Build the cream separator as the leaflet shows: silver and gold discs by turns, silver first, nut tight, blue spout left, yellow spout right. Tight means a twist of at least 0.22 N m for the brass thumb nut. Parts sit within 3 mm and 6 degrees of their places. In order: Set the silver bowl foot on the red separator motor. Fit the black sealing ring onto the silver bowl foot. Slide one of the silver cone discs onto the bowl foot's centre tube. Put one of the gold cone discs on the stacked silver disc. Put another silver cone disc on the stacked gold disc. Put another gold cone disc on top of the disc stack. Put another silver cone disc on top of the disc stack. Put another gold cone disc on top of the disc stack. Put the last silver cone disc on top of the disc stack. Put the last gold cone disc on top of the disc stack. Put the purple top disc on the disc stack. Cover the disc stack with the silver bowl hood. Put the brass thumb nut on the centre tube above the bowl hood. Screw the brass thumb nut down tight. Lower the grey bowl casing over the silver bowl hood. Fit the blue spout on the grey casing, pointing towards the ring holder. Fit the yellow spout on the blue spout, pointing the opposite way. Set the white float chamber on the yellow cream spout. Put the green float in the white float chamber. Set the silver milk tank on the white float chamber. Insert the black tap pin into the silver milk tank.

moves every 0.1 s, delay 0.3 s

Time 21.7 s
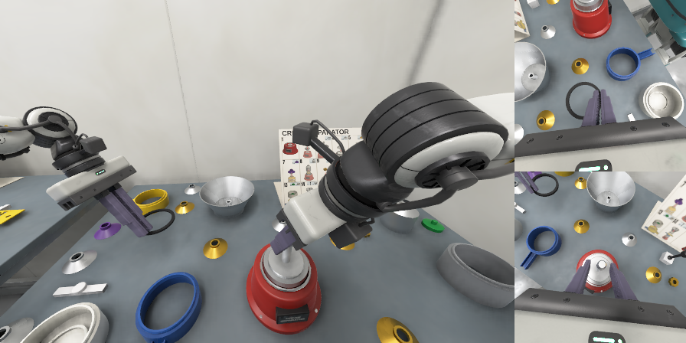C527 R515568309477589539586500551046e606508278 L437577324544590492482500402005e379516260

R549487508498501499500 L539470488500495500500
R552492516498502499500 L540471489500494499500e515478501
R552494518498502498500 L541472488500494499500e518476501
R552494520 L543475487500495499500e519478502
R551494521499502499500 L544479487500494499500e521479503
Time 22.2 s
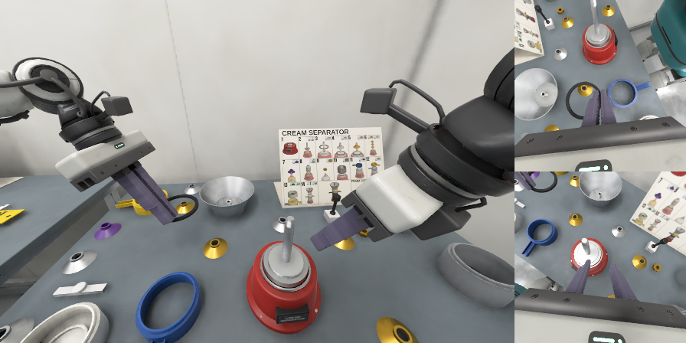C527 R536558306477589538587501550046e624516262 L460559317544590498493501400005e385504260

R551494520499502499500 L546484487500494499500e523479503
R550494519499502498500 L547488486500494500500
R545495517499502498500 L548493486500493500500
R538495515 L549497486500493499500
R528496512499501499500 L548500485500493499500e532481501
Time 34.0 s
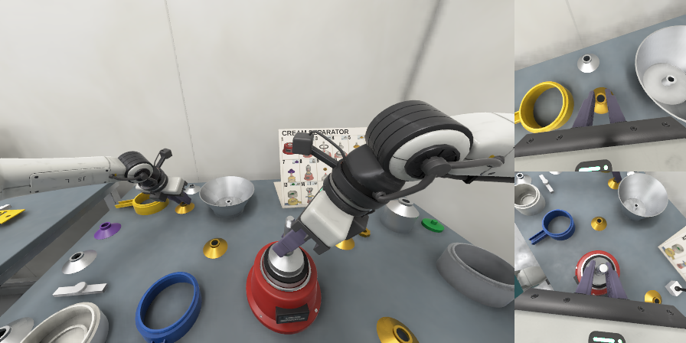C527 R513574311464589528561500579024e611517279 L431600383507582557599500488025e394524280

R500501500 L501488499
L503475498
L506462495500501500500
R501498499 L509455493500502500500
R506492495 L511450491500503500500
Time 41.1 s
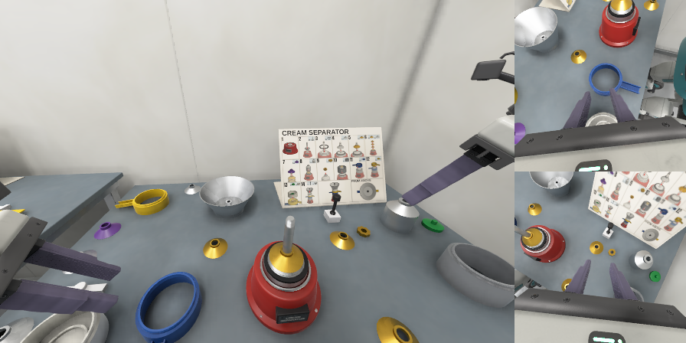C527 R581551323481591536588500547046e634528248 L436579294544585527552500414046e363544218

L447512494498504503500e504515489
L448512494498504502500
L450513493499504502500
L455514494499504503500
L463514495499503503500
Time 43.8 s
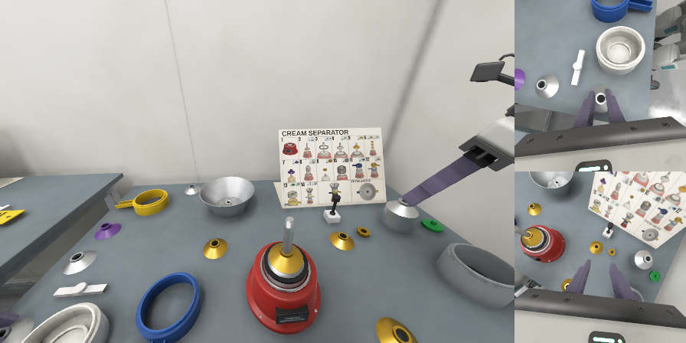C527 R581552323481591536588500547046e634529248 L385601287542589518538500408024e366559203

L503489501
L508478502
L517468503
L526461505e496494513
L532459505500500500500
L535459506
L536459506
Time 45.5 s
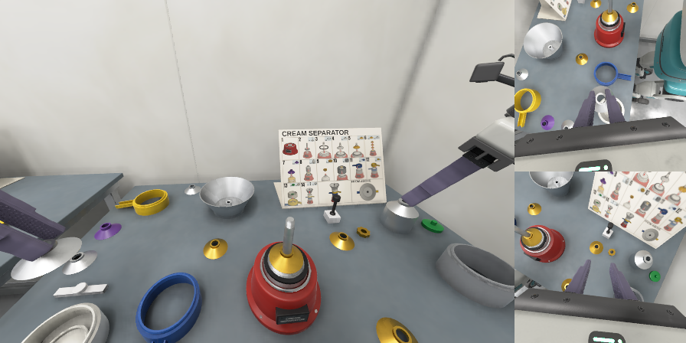C527 R581552323481591536588500547046e634529248 L431548295541589517539500408024e366525234

L554498510
L554500510
L553500510
L553500510e531474526
L553500510e534474524
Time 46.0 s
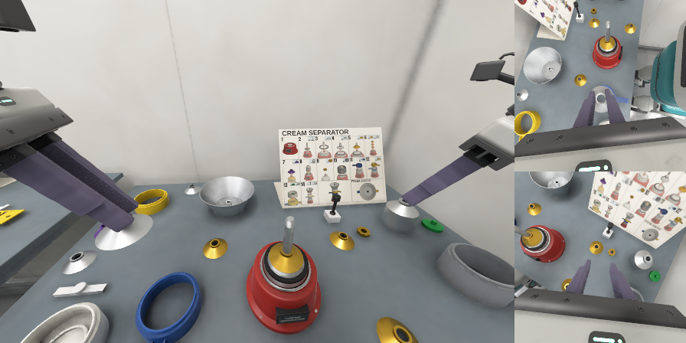C527 R581551323481591536588500547046e634528248 L460542300541590517539500408024e377507248

L554500510
L554500510
L553500511
L551501511e543486519
L546502510
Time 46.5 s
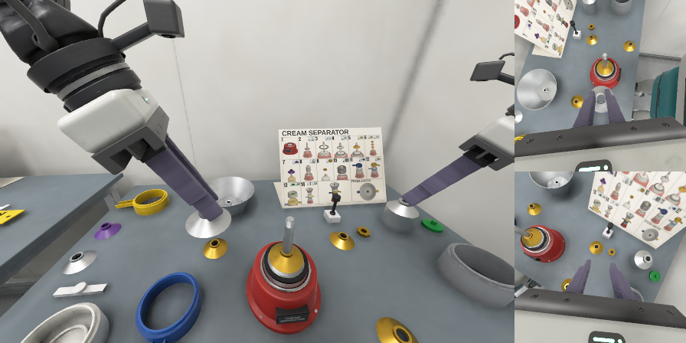C527 R581551323481591536588499547046e634528248 L490543305541590517539500408024e397493263

L539503508
L527505506
L516507504
L507505503
hold
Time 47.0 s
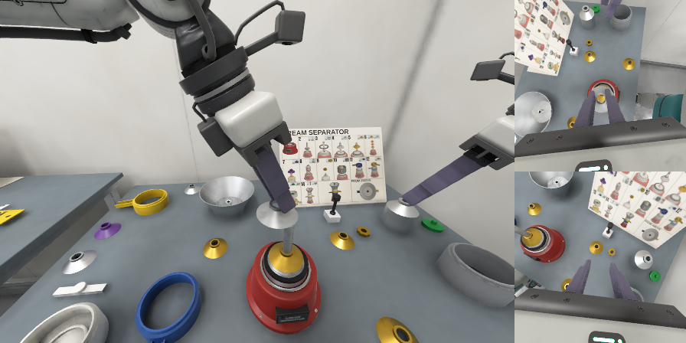C527 R581551323481591536588500547046e634528248 L514544309541589517538500408024e417488271

hold
hold
L499508500
L500516500
L500518500
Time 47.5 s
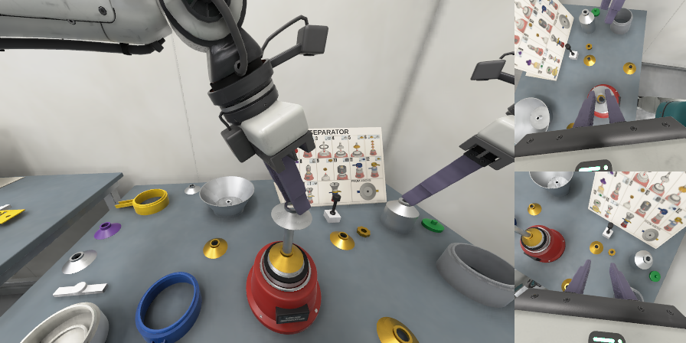C527 R581551323481591536588500547046e634528248 L517545310542589517539500408024e419489272

L500516500
L500519500
L499524501
L500529500e501503504
L500530500
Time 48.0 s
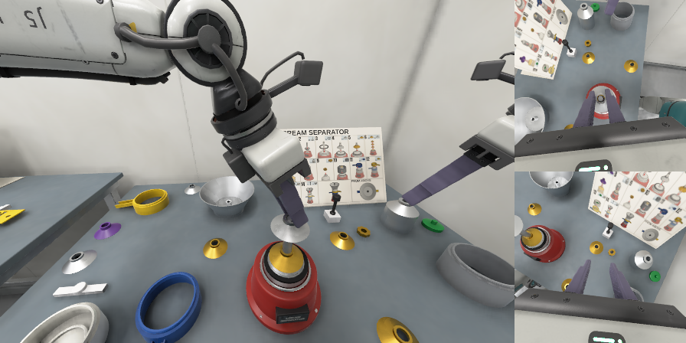C527 R581551323481591536588500547046e634528248 L517555310542589517539500408024e418491274

L500526500
R498500500 L500521500
R488500502500497500500 L500515500
R476500504501493501500 L500510500500500500522
R462500505501489501500 L499505500
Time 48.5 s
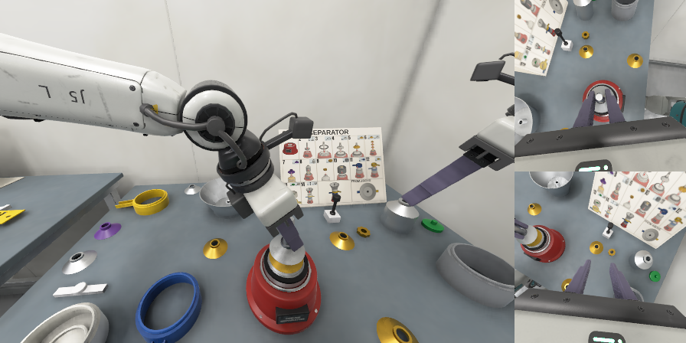C527 R581551323481591536588500547046e634528248 L517568310542589517539500408024e418493276

R453500506502487501500
R447500507502485502500e486485523
R445500507502484502500
R445499507502484502500
R445499507502484503500 L499498500
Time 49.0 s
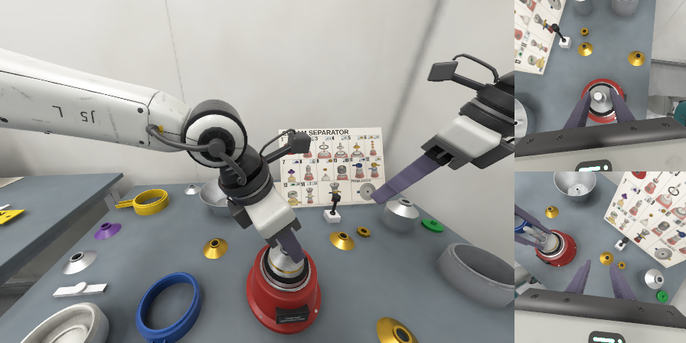C527 R562551326474590534579499562046e630525255 L517572310542589517539500408046e419494278

R444499507502484503500 L493492497
R444499507502484503500e474490528 L485485494
R444499506502484503500e472491527 L473482492
R445500506502484503500e470494527 L462483492
R445500506502484503500e467497527 L454492496
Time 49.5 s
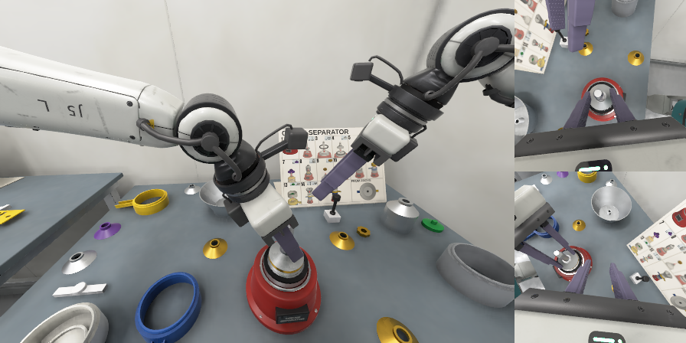C527 R529551330460588526554500584046e616516274 L514568309542589517539500408046e415494275

R445500506501484504500e464499527 L450502502
R446504507501485504500 L448508507
R448511506501485503500 L449510508
R452521505501486503500 L449512508e466523479
R457530505501488503500 L449512509e470522477
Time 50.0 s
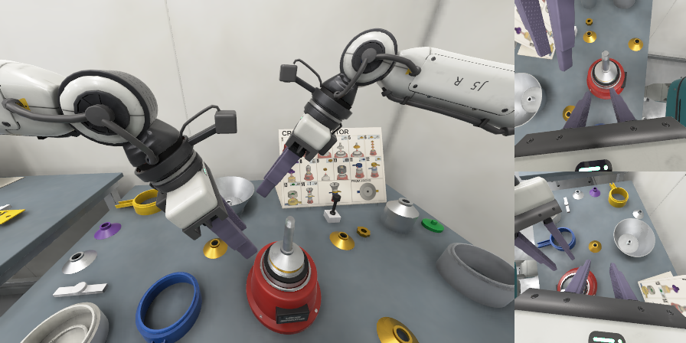C527 R499552333449585514526500596046e596515289 L489566308542589518539500408046e393500265

R466539504501490502500 L450512509
R472544503500492502500 L450512509
R476547503500494502500 L450512509
R480548502501494502500 L449512509
R484544502501495501500 L449512509e485519479
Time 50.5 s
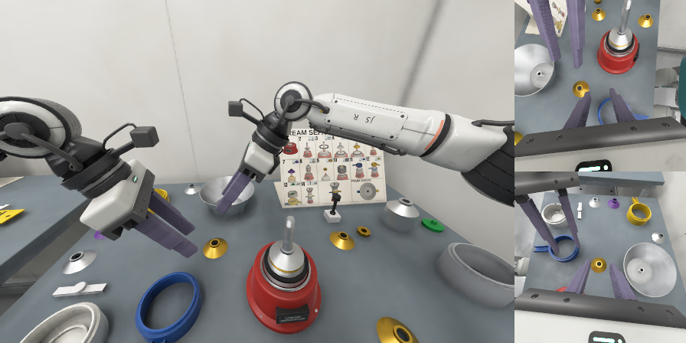C527 R477569336445583502504501600046e580525300 L462572313543589517538500408046e375514253

R487537502500497501500 L450512509e488516480
R491527501500498501500 L450511509e491514483
R496519501 L449511509
R498509500 L449511509
L450512509
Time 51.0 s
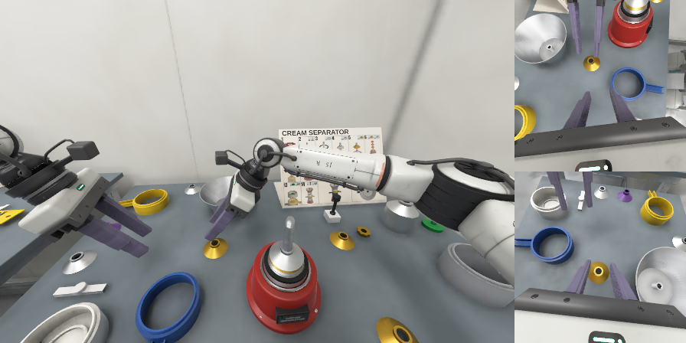C527 R468591336443582497496501600046e573537303 L434578318543589517538500408046e367525241

L450512509
L450512509
L450512509
L452512509
R500500500500499500500 L458513508e502497505
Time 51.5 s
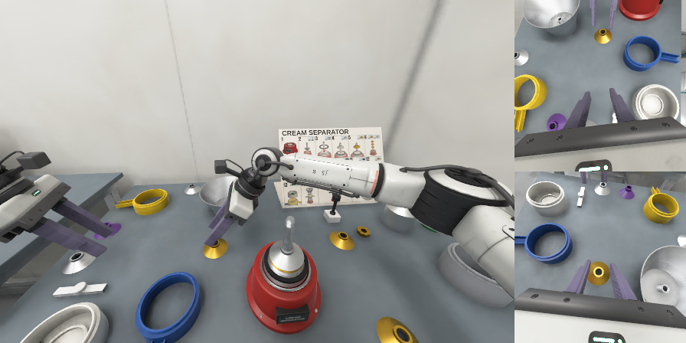C527 R468593336443582498496500600046e573538303 L406585323543589517538499408046e365532237

L465513507e502498506
L476511505e501502505
L486512502e501500503
L495507502e501499501
L499501501e500500500
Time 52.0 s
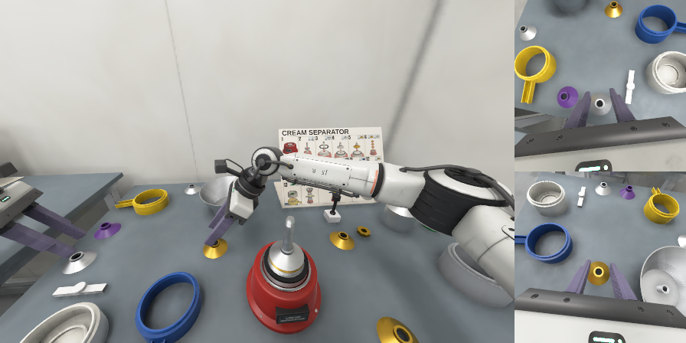C527 R468593336443582497495500600046e573539303 L385592326543589517538499408046e366532240

hold
hold
R501509501
R501517501
R501518500
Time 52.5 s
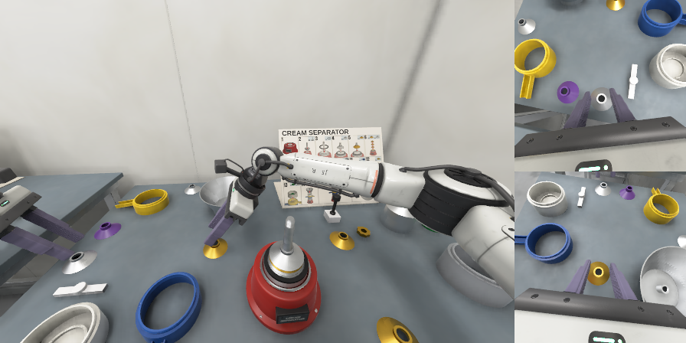C527 R468593336443582497495500600046e573539303 L383593327542589517539500408046e366532241

R500514500
R500508500
hold
hold
R500500500500500500472
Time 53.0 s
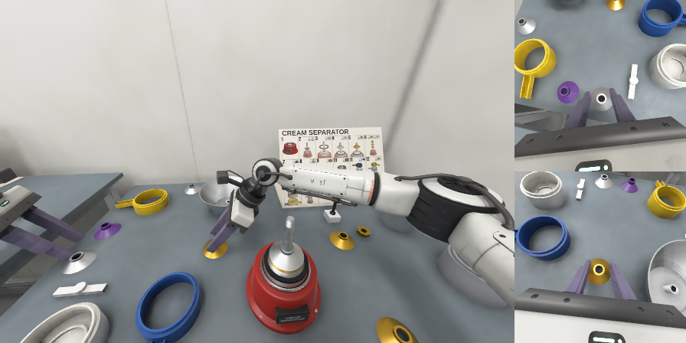C527 R468601337443582497495500600046e573542303 L384593327542589517539500408046e366532241

hold
hold
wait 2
R500502499500500499500
hold
R500501500
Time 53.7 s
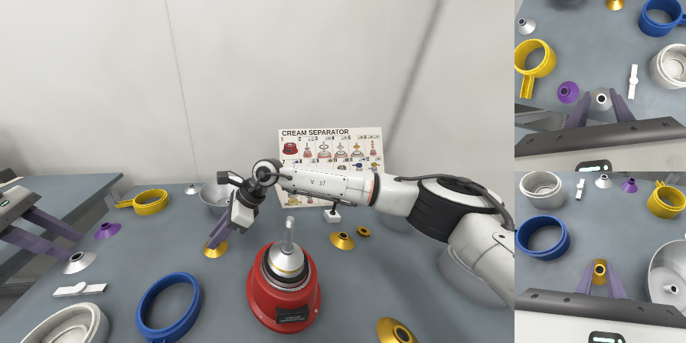C527 R468600337442582497495500600025e573542303 L384593327542589517539500408046e366532241

R500498500500500500490
R501490499
R503478498500501500500e504486499
R506467496500502500500e509478497
R509459494500503500500
R512455493500504500500
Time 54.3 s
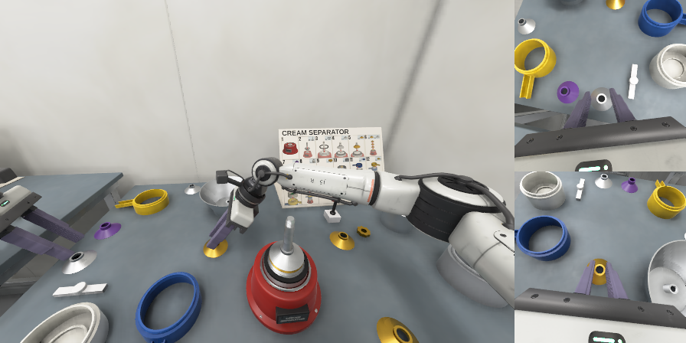C527 R468598336443582498496500600025e574539303 L384593327542589517539500408046e366532241

R513453492499504500500
R513452492499504500500
R514453492500505500500
R515453491500505500500
R517454490500505500500
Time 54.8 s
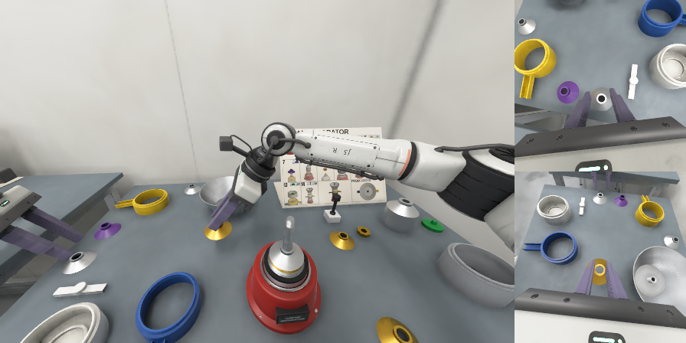C527 R474574333443582502503500600025e581526299 L384593327542589517539500408046e366532241

R521458487499507499500
R526462485499509499500e523477481
R533471481500510500500
R538481478500512500500
R541491476499513500500
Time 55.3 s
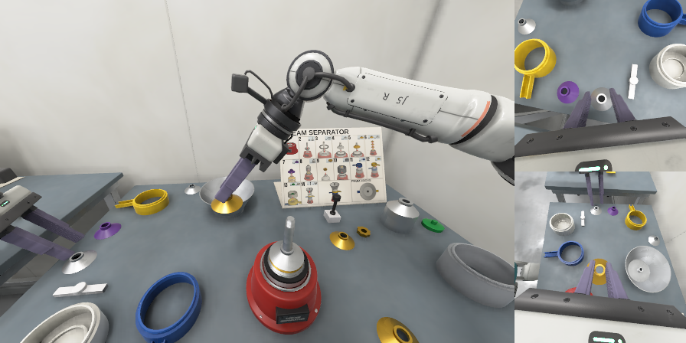C527 R483552328443582508513500599025e588516294 L384593327542589517539500408046e366532241

R540498476499513500500
R536502479499512499500
R530504483499510499500
R521507489500506499500
R512508493500503500500
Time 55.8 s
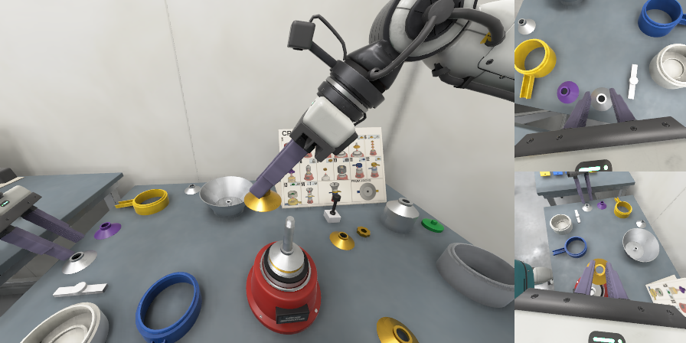C527 R505542315446582522538500593025e610511277 L384593327542589517539500408046e366532241

R505505497
hold
hold
hold
R500508499500501500500 L500509500
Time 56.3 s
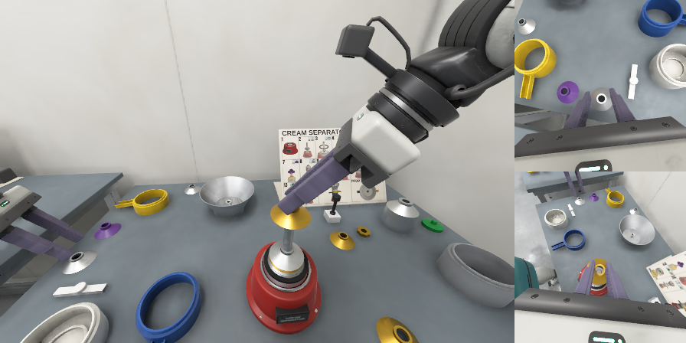C527 R513545310449582526545500589025e616514272 L384593327542589517539500408046e366532241

R500516499e503503498 L500518500
R500517500e503503498 L500519500
R500515500 L500514500501500500472
R500518500 L500508500
R500522500
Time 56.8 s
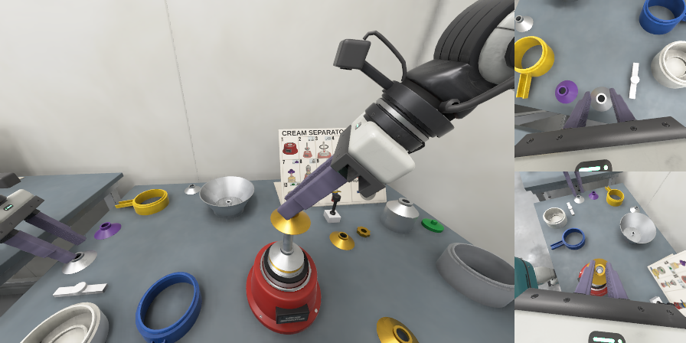C527 R513549310449582527546500589025e617515272 L384598327542589517539500408046e366533241

R501526500
R500528500
R499525500 L499502499499500500500
R500519500
R500514500 L500502500499500500490
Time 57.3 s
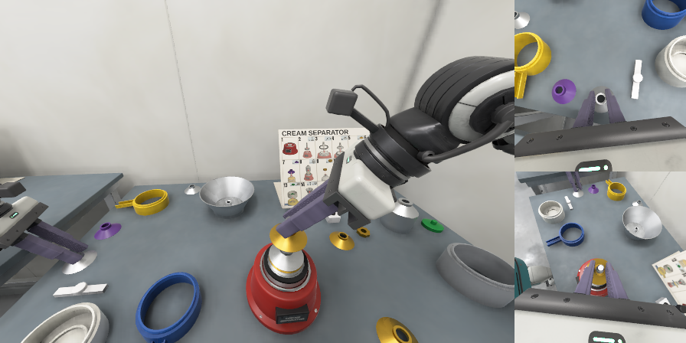C527 R513561310449582527546500589025e619520272 L384601327542589518539501408024e365534240

R500509500500500500520
R500505500 L500501500
L500498500
L503490499
L509480499
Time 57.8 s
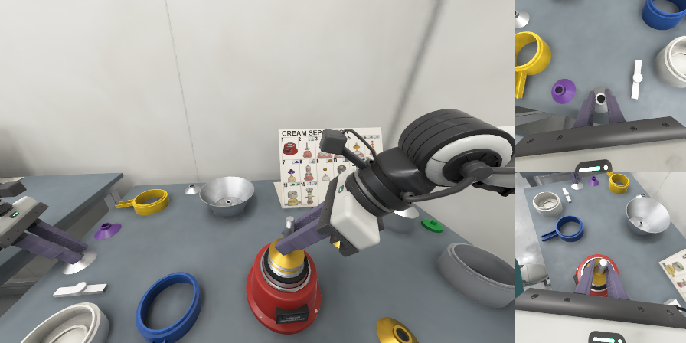C527 R513569310449582527546500589025e619523273 L384601327542589518539500408024e365534241

L521473497
R501498499 L532470496
R507492496 L539470495500500500500
R514486493500499500500 L543470495
R525484487500497499500 L544470494
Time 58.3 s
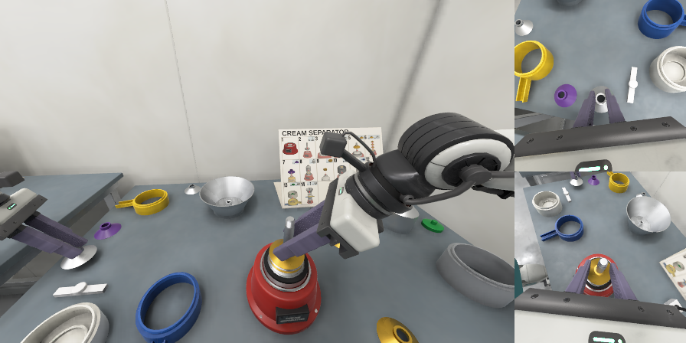C527 R513570310449582527546500589045e620523273 L390592326542589518539500408024e365532239

R535488482499495498500 L544471494e503488503
R539501480499490498500 L544471494e505484507
R540515480499485497500 L544472495e506484509
R539524482498482496500 L544472495e507483510
R536527482498482496500 L544471495
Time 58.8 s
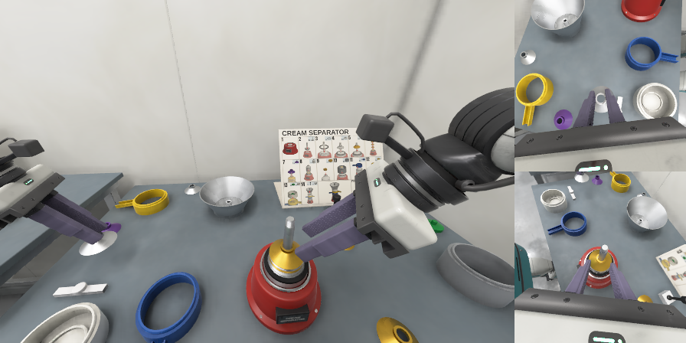C527 R524564305449583524543500590045e627525263 L411577323541589518539500408024e366528239

R535527483499482496500 L543471495
R536527483499482496500 L544472495
R536528484499482496500 L544472495
R534528484500483496500 L544472494e517474513
R530526486501485496500 L545475494e520473513
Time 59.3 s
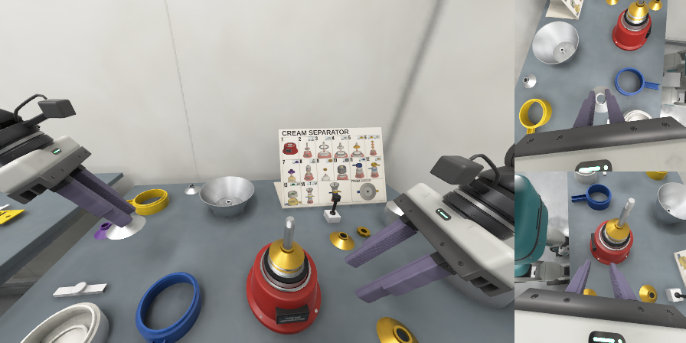C527 R546577293449586505509500600045e636539242 L437560320541589518539500408024e372516247

R526523489500487496500 L547478495e522475514
R518519493500491497500 L548482495
R509515496500495499500 L550486494
R504509498 L551491493
R502503499500500499500 L552495494e530479515
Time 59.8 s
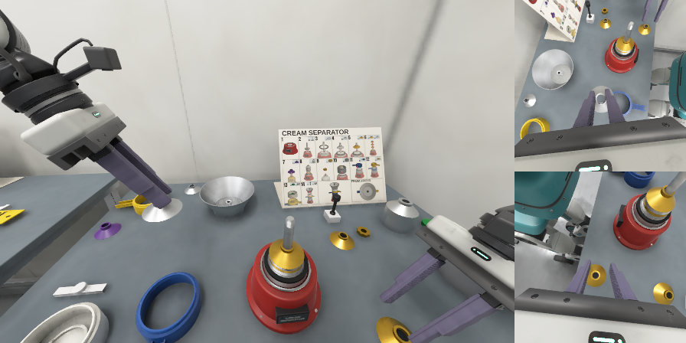C527 R562590286455589491481500598045e638542232 L463546317541589517539500408024e384502255

R500500500 L552497494e533480514
L551499494e534483514
L551500494e536485513
L550501494
L545502495
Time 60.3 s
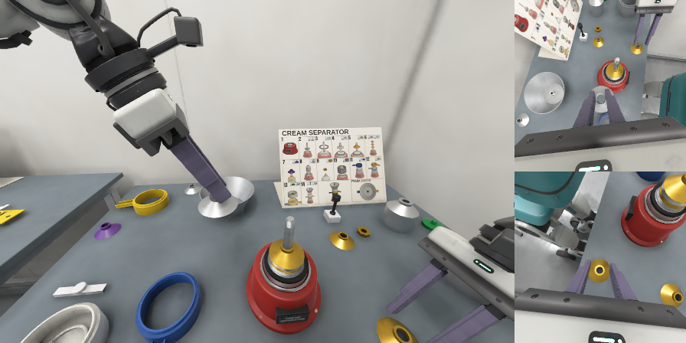C527 R564594285456589490478500598045e638543232 L491542313541590517539500408024e401491264

L537504496
L525506497
L515507498
L506504499
hold
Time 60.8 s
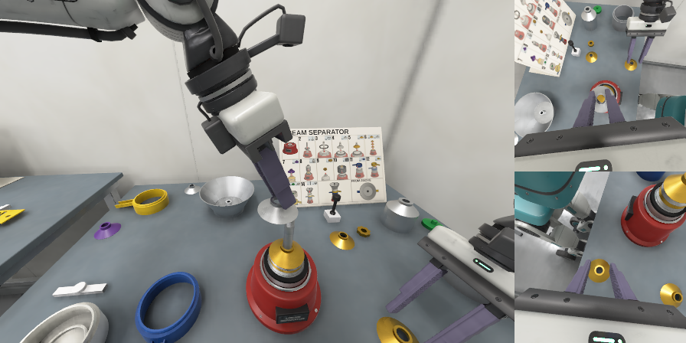C527 R564593285456589490478500598045e638543232 L515544310541589517539500408024e418486269

L500500500
hold
R500501500 L500502500
R500509500 L500509500
R500517501 L500517501
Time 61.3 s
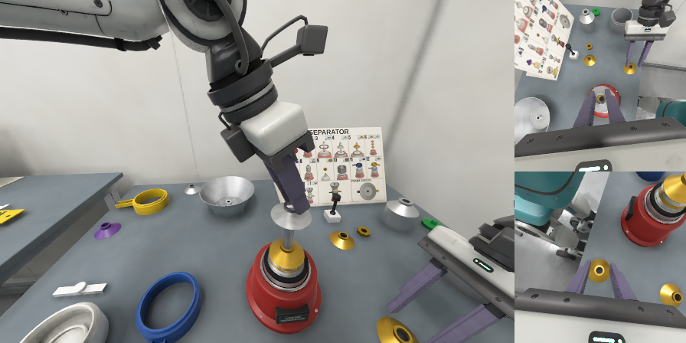C527 R564593285456589490478500598045e638543232 L517545310542589518539500408024e420486270

R500518501 L500519501
R500514500500500500473 L500518500
L500523500e501501502
R500502500 L500529500
L500528500
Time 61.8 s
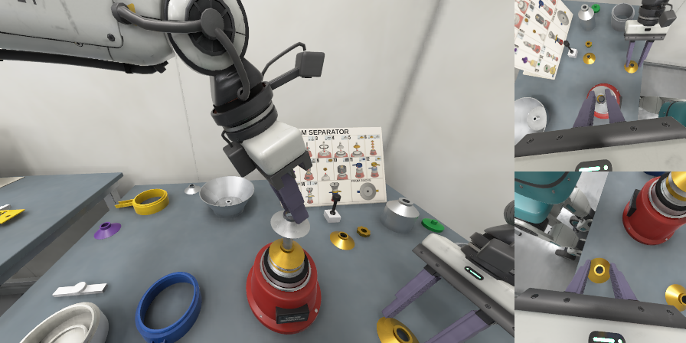C527 R564600285456589490478500598045e638543232 L518552310542589517539500408024e419488271

L500524500
L500518500
L500512500500500500522
L500506500
R500502500500500500490
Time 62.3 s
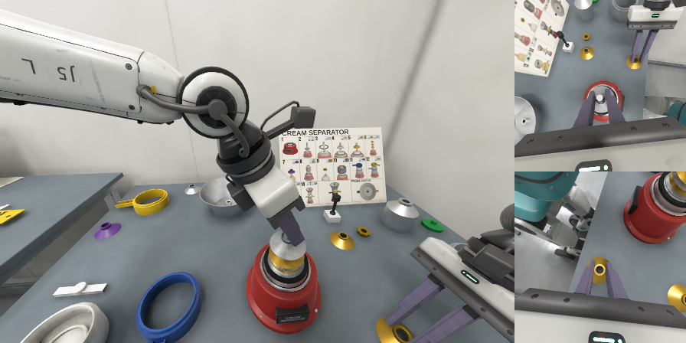C527 R564601285456589490478500598025e638543232 L518566310542589518539500408024e420490274

hold
hold
L500500500
hold
R500501500
